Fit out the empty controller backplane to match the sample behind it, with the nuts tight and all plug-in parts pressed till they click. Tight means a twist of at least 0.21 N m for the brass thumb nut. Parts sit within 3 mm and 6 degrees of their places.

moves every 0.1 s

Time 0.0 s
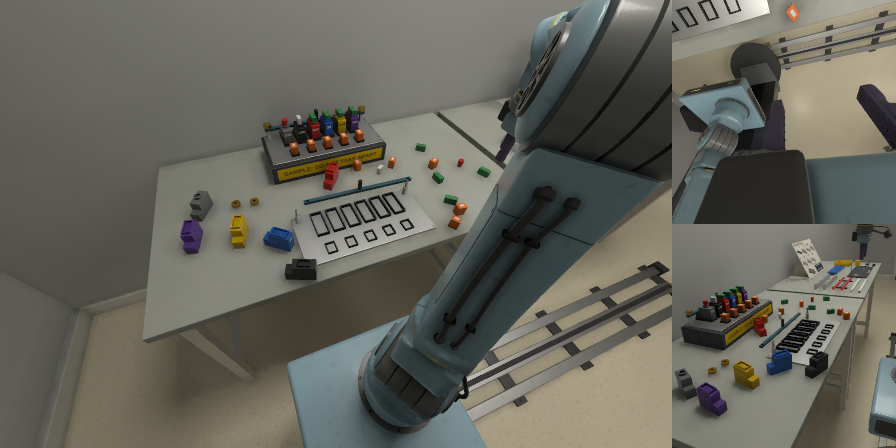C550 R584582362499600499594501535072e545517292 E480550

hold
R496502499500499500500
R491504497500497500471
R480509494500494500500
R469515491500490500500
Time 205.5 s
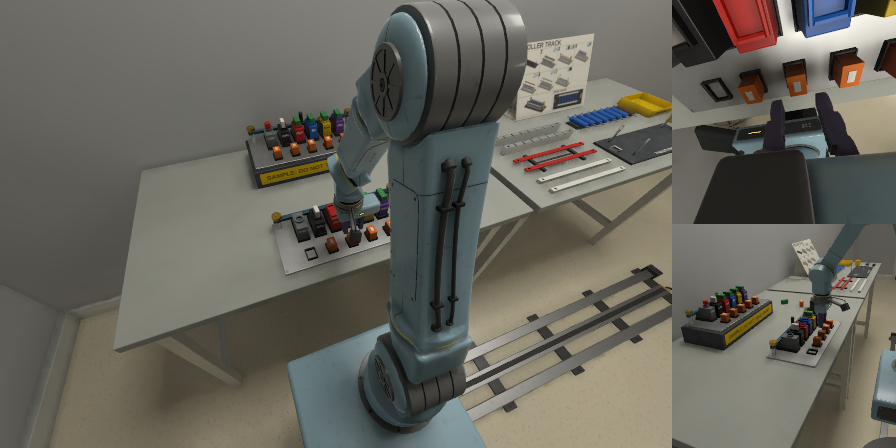C550 R507636358501600499594500535032e521521309 E480550

B500439500
B500437500
B500435500
B500434500
B500436500
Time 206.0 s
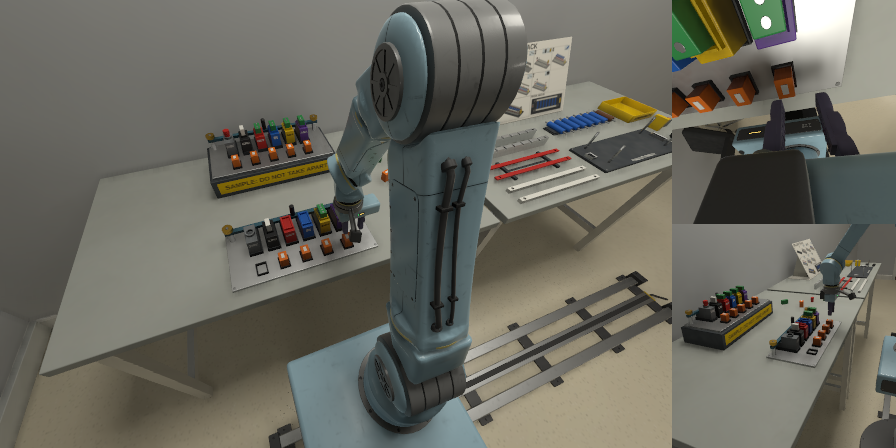C550 R507636358501600499594500535032e521521309 E480550

B499441500
B499445500
B500452500
B501460500
B500470500
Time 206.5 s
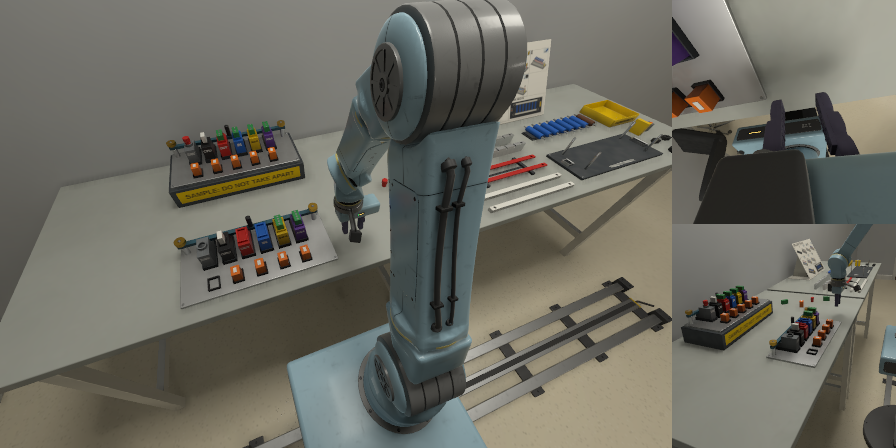C550 R506636357500600499594500535032e522521309 E479550

B499480500
B500491500
hold
hold
hold
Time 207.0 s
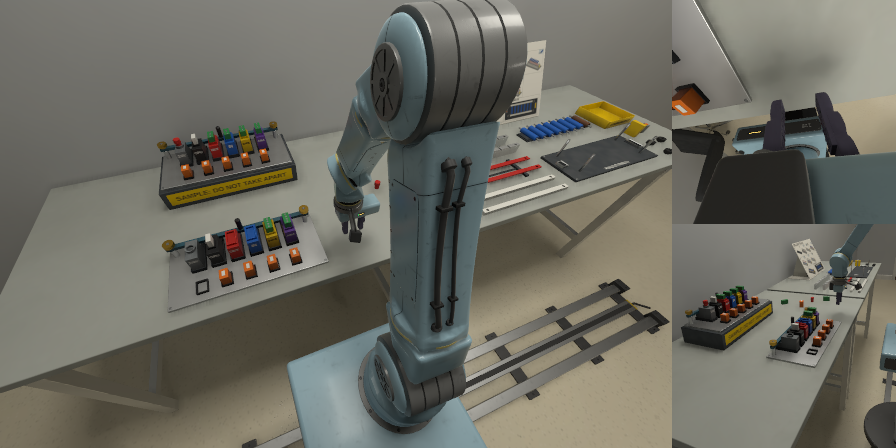C550 R507636358501600499594500535032e521521309 E480550

hold
hold
E504500
E523500
E554500
E588500
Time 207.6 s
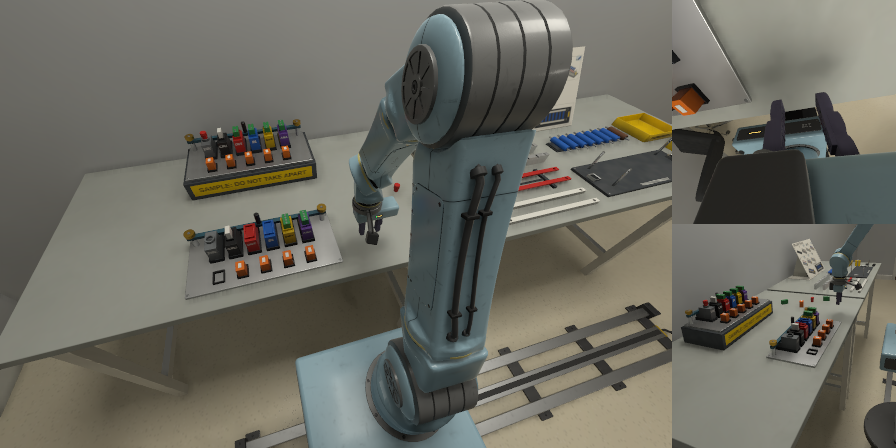C550 R523636355500600499598500522032e531521305 E487550

E612500
E622500
E616500
E592500
E557500
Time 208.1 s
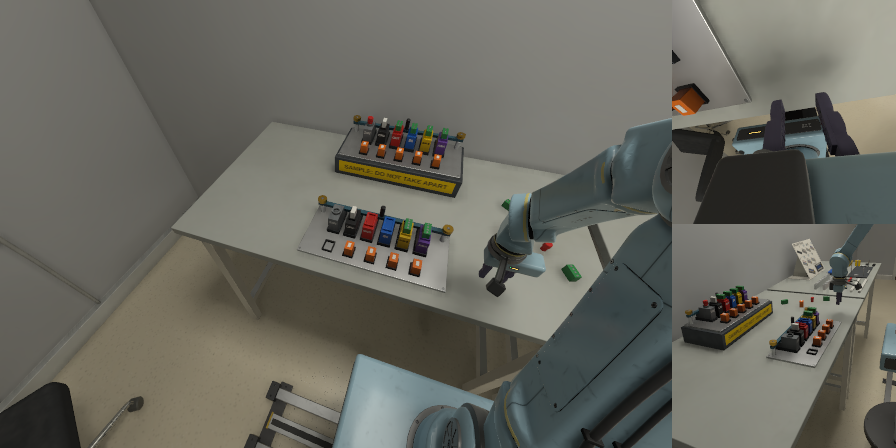C550 R588636321500600499594500465032e567521275 E521550

hold
hold
hold
hold
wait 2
R506501500500499500500
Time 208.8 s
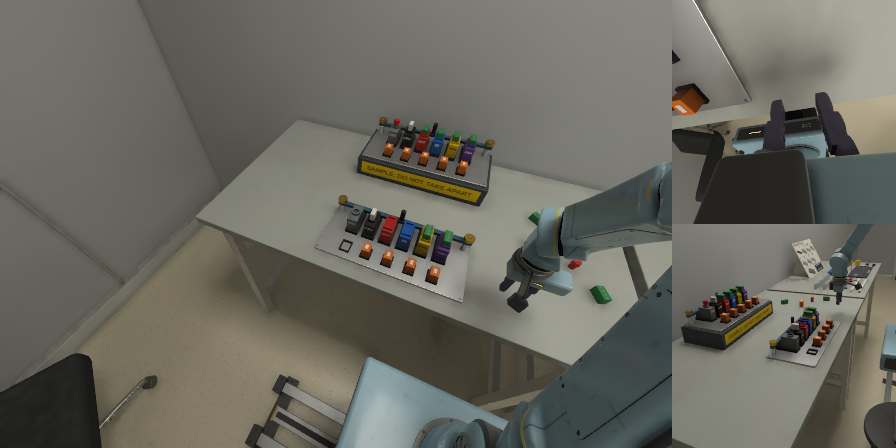C550 R594636316500600499591500459032e570521271 E524550

R515501500500498500500
R528502501500496500500
R540503502500494500500
R551505502500492500500
R557505501500491499500
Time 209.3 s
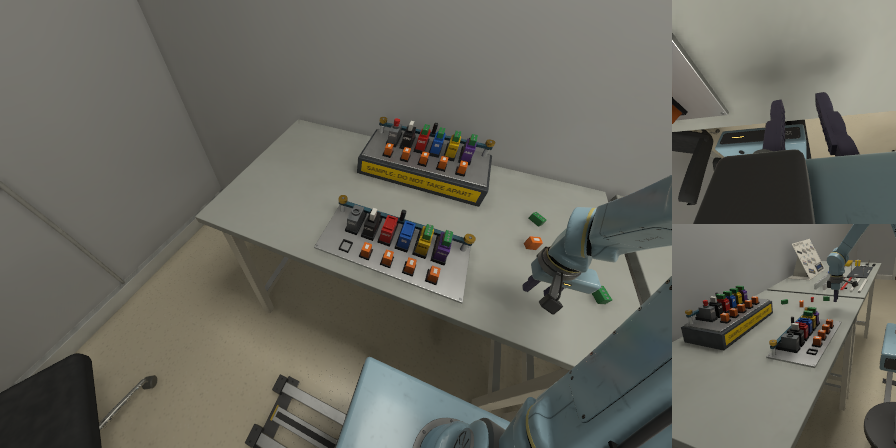C550 R611638316499600499595500468032e579524274 E524550

R561505501500491499500
R560505502500491500500
R560505502501491500500
R560505502501491499500
R552505502500492499500
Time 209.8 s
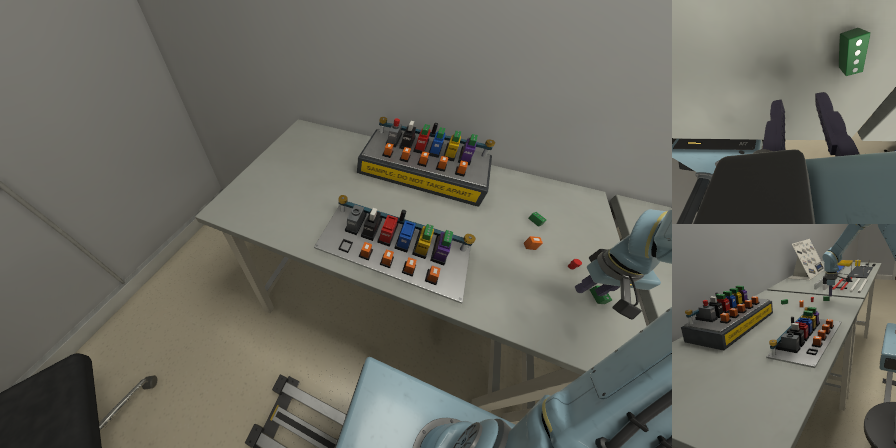C550 R643640317500600500599500484032e598534277 E524550

R545506501500493500500
R530508501500495500500
R517508500
R505505501
hold
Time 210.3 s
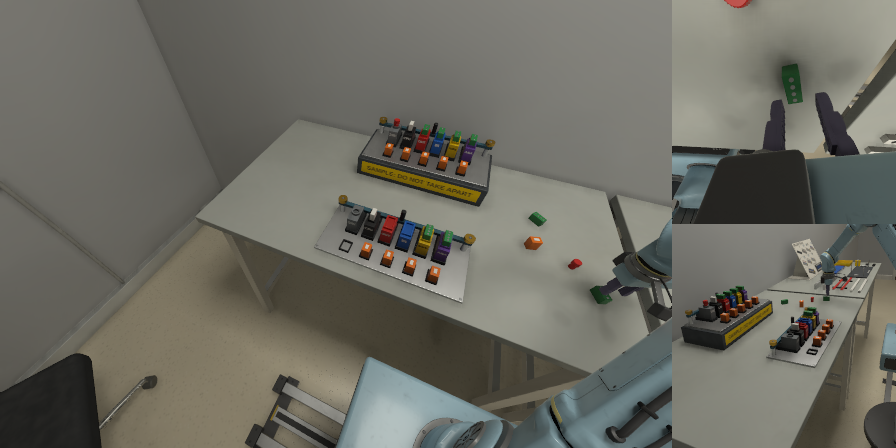C550 R657644318500600500600500492032e608541278 E524550

hold
hold
R500500500
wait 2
R500507501
R500513503501501500500
R501515503
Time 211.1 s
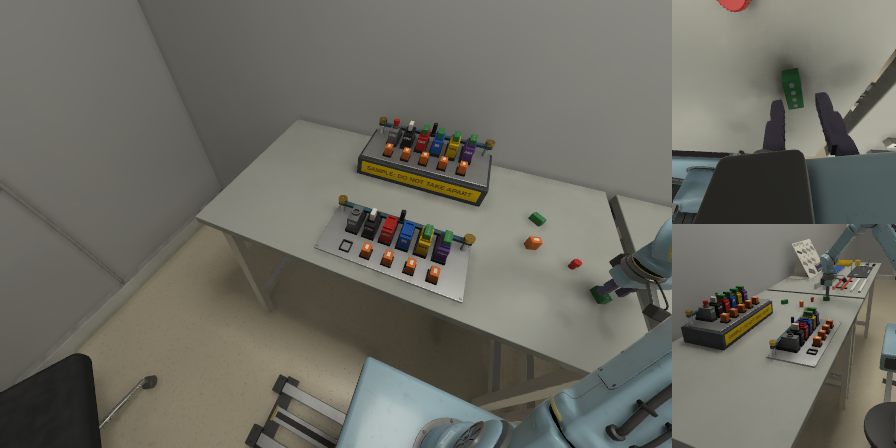C550 R657647318500600500600500491032e609542279 E524550

R503513502
R502508502
hold
hold
R500500500500500500468
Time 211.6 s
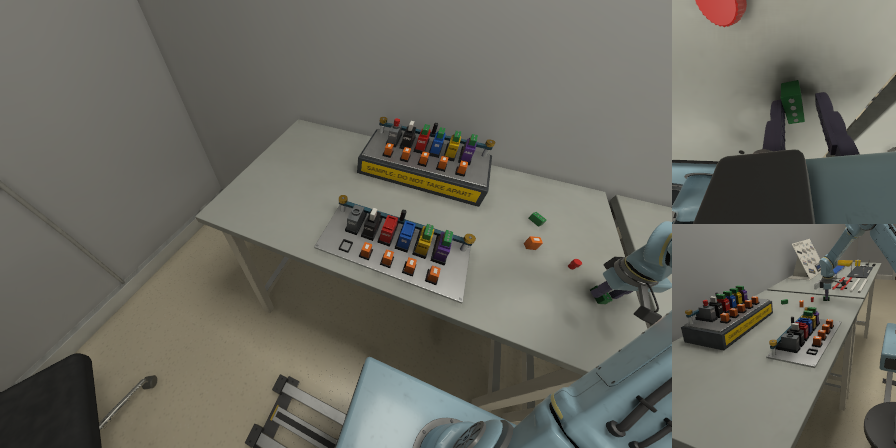C550 R658650319500600500600500491032e611544281 E524550

hold
hold
hold
hold
hold
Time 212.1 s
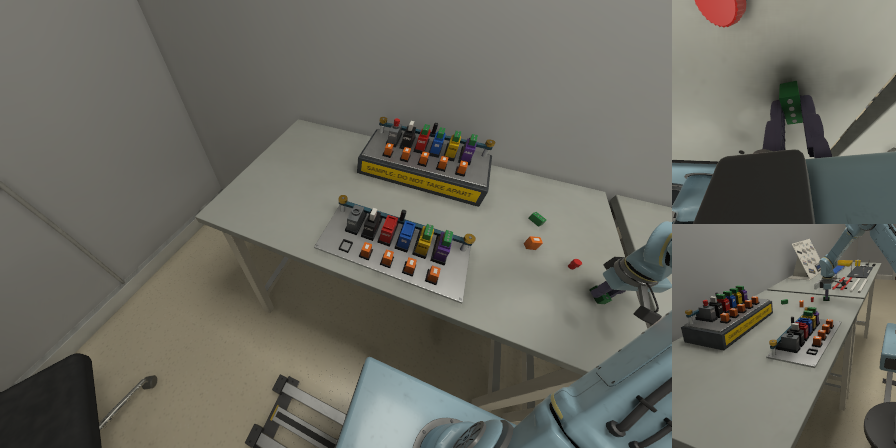C550 R658650319500600500600500491017e611544281 E524550

hold
hold
R498493500
R493487502500501500500
R479483508500502500500
R465482513500503500500
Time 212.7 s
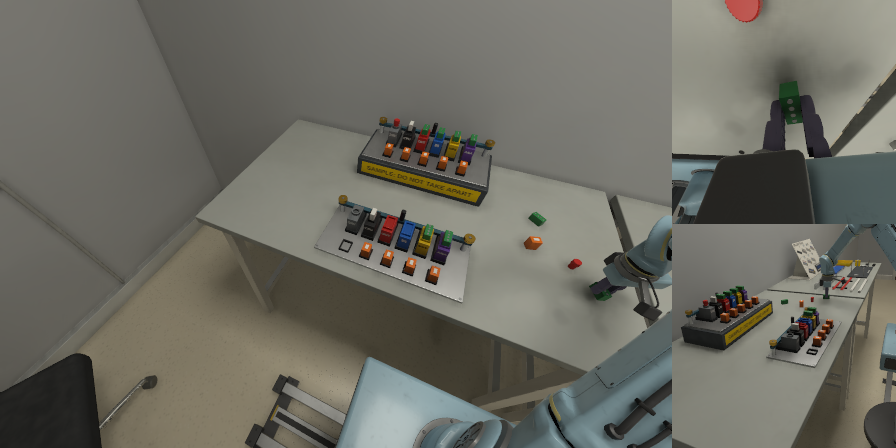C550 R654646321500600501599500489017e607541280 E524550

R453482517500503500500
R447485519500504500500
R444486521500505500500
R444486521500505500500
R444486520500504501500
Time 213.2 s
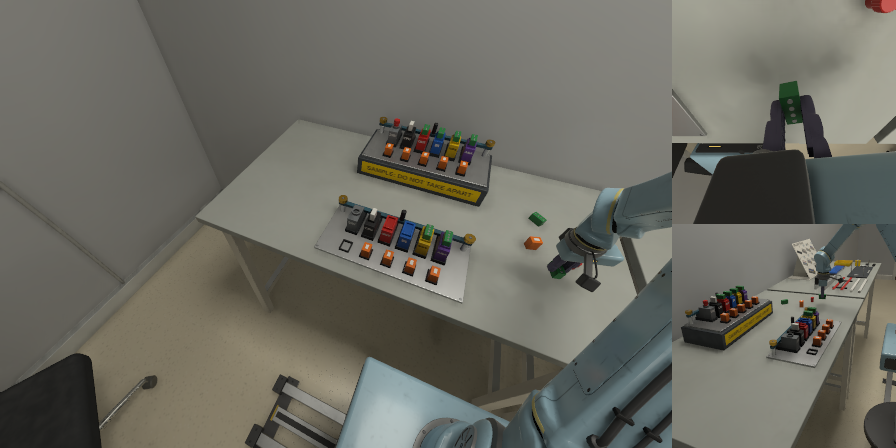C550 R626637331501600501598499481017e588531282 E524550

R442486521500504501500
R443486521500505500500
R443486521500505500500
R443486521500505501500
R443486521500504501500
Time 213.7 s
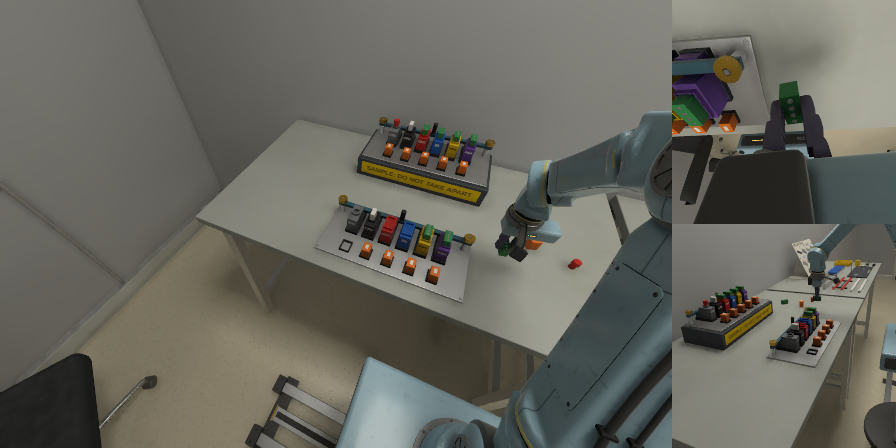C550 R598630341501600501596499474017e572527283 E524550

R443486521500504501500
R442486521500505500500
R444486521500505500500
R444487521500504501500
R444489520500504501500
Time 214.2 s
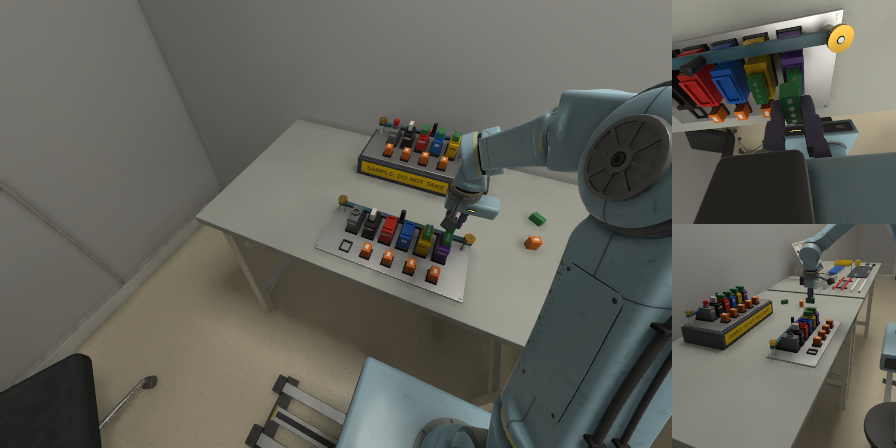C550 R567623352501600500594500465017e559526285 E524550

R448494519500504500500
R459508515500504500500
R473522510
R487524505500501501500
R495517502
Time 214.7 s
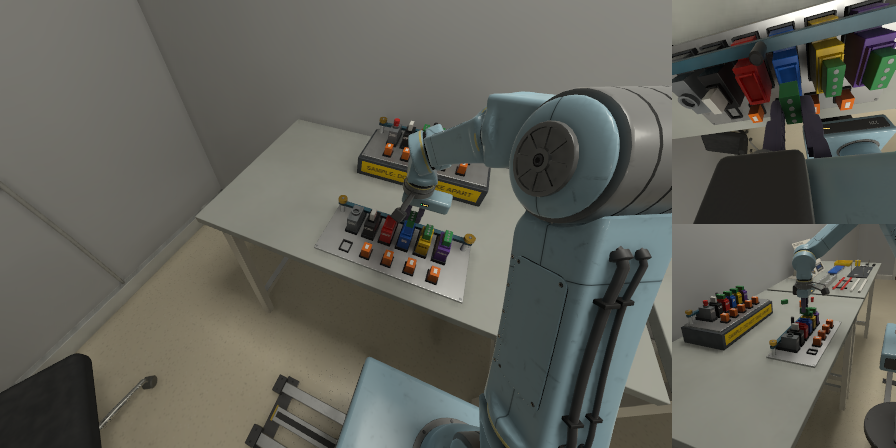C550 R545627360500600500591500459017e551530293 E524550

R500509500
R500503500
hold
hold
hold
R501503500
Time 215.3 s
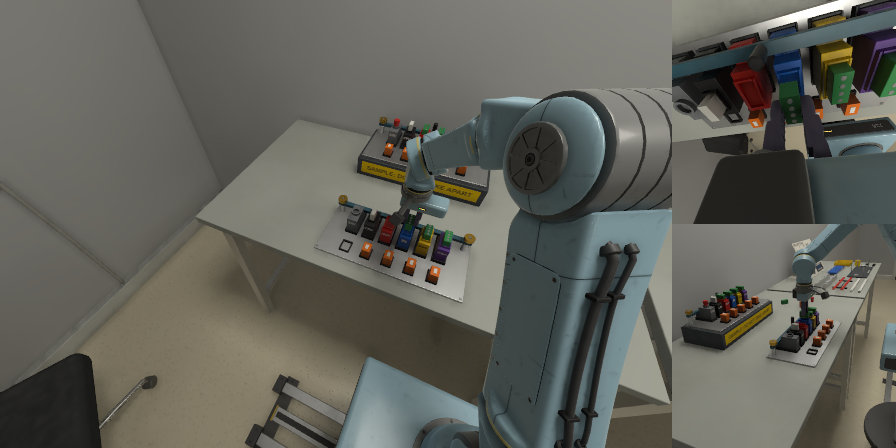C550 R545630360500600500591500459017e551531294 E524550

R501507500
R501510500499501500500
R501511500
R500511500500500500500
R500512500
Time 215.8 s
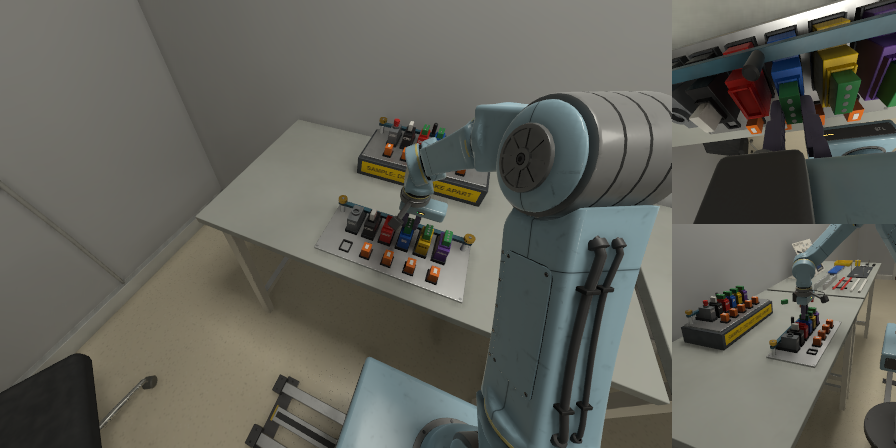C550 R546634361500600500591500459017e551532296 E524550

R500511500
hold
hold
R500502500
R500498500
hold
R500498500
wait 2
R500499500
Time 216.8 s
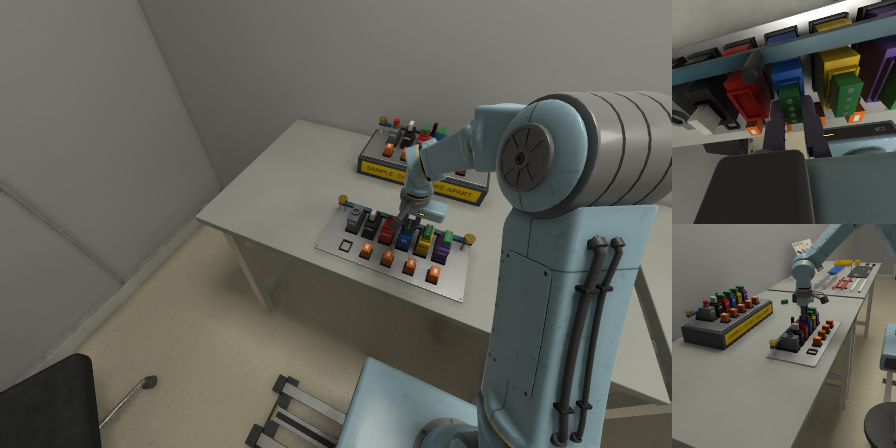C550 R546634360500600499591500459017e551533296 E524550

R500501500500500500511
hold
hold
hold
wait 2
R498500501
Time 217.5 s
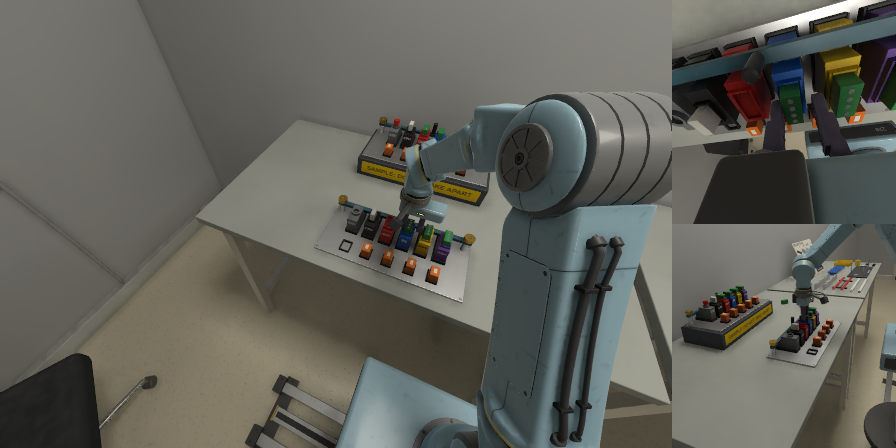C550 R546635360500600499591500459028e551533297 E524550

R496499502
R496494501
R500487500
R508477501500498500500
R519472503500495500500
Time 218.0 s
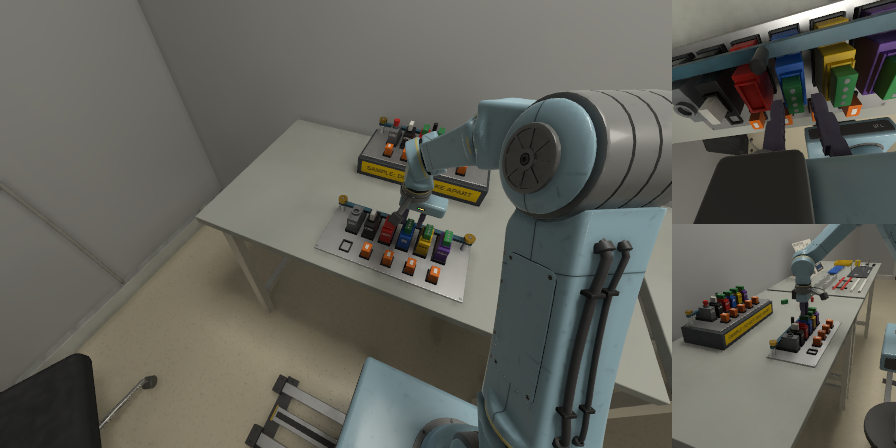C550 R545631361500600499591500459028e551531294 E524550

R536484505500492500500
R551500508500488500503
R559509509500486500500
R559510508500486500500
R560510509500486499500
